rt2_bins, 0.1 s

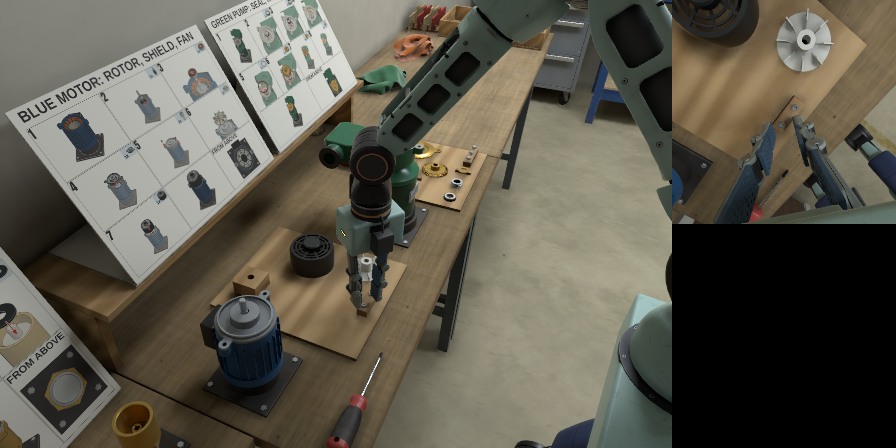R 484 -64 49, 1 0 -100, -53 -85 -1, 28. Camera 167 527 719, 43 -67 -61, -84 -54 -1

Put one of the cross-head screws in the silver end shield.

0 128 129 124 128 128 128 223
